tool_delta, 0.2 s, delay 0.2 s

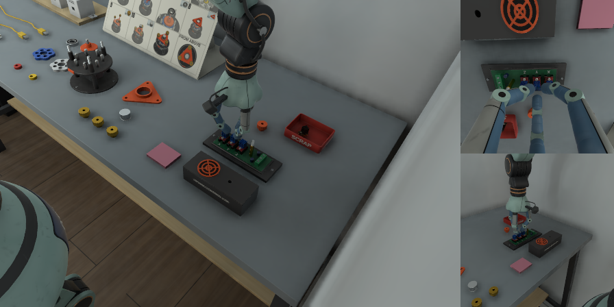R 44 503 551, 1 100 1, -37 -1 93, 13, tips 0 -14 147, 14 8 147, -12 7 147. Base. Camera 565, 5 73 69, 100 -7 0

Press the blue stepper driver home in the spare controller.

R500500500500500500487t500509500i492495500m508495500 B500500500
